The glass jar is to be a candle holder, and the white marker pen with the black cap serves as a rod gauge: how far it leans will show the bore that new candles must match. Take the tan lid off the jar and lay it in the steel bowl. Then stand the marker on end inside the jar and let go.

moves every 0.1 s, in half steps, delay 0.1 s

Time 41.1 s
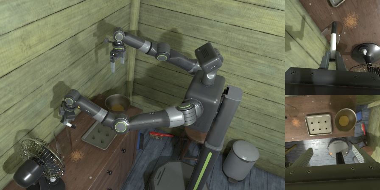C540 R480701558500600500540500592110e549671568 L409753486465593505541520411016e496730471

L471484515479524516500
L472486517479526516500
L474486518481526517500
L472488517481526517500
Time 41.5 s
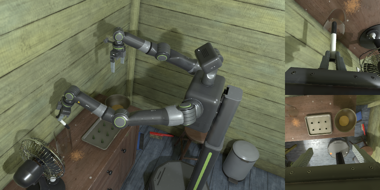C540 R480701558500600500540500592110e549671568 L402751489454589499520509402016e495728476

L477488516481524515500
L488492511490514509500
hold
L506496500
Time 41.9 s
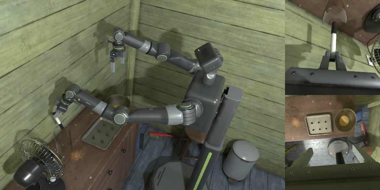C540 R480701558500600500540500592110e549671568 L396749492446584497506500400016e495727479

hold
hold
hold
L508498500
hold
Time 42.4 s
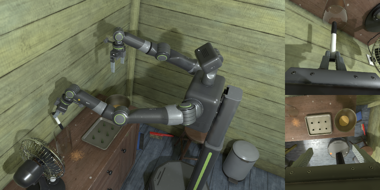C540 R480701558500600500540500592110e549671568 L396749492446584497506500400016e495727479

hold
hold
L507526502499500501500
L508556503
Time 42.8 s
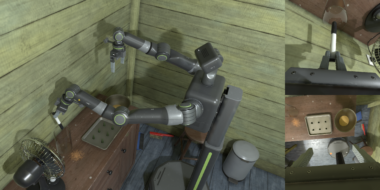C540 R480701558500600500540500592110e549671568 L397750492446584497506500400016e495729478

L507576502
L506582500
L506590500
L506590500
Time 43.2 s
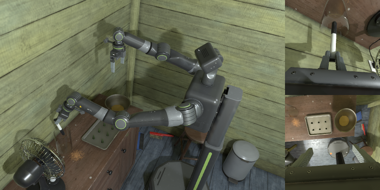C540 R480701558500600500540500592110e549672568 L397765492446584496506500400016e497736478

L507584499
L507574499
L507560502
L507548502
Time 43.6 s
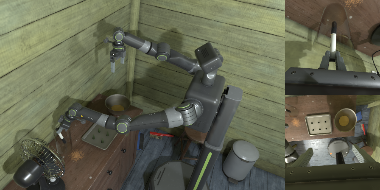C540 R480701558500600500540500592110e549671568 L397785492446584496506500400016e499743479

L507534502
L508522500
L508514500
L507512499
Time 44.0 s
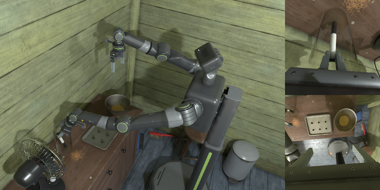C540 R480701558500600500540500592110e549671568 L397794492446584496506500400016e500744481

hold
L508500500
hold
hold
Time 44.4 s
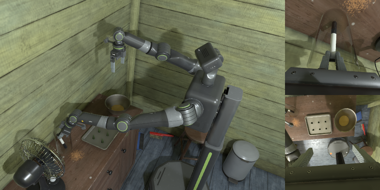C540 R480701558500600500540500592110e549671568 L397795492446584496506500400016e499743481

L508500500500500500514
L508500500500500500513
hold
hold
hold
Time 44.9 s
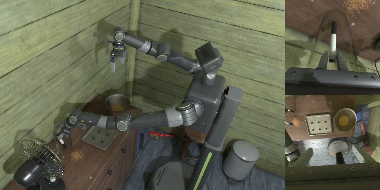C540 R480701558500600500540500592110e549672568 L397796492446584496506500400029e499743482

hold
L510482499
L510462499
L510444499
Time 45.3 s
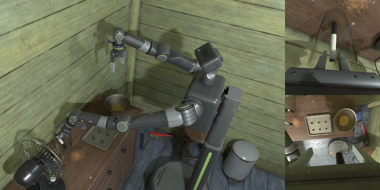C540 R480701558500600500540500592110e549671568 L397793492446584496506500400029e500744480

L508432500
L508422500500500500540
L511412501500500500540
L515412502500500500540
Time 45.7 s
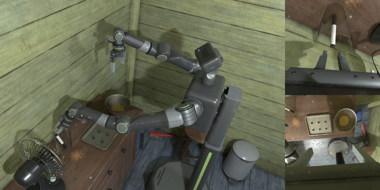C540 R480701558501600500540500592110e549671568 L397779492446584496506500400029e499743478

L520416501500500500540
L523424501500500500540
L521436503500500500540
L518444502500500500540
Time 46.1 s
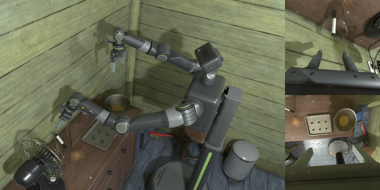C540 R480701558500600500540500592110e549671568 L401760492446584497506500400070e498740475

L518448502500500500540
L515460502
hold
hold
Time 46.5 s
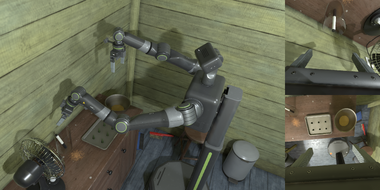C540 R480701558500600500540500592110e549672568 L403752492446584497506500400110e497738475

L503498500
hold
L506498500
hold
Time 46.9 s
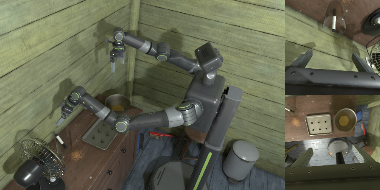C540 R480701558500600500540500592110e549672568 L403752492446584497506500400110e497737475

hold
hold
hold
hold
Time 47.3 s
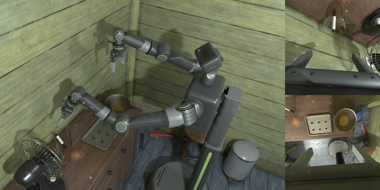C540 R480701558500600500540500592110e549671568 L403752492446584497506500400110e497738475

hold
hold
hold
hold
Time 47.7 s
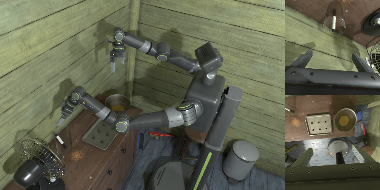C540 R480701558500600500540500592110e549671568 L403753492446584497506500400110e497738475

done
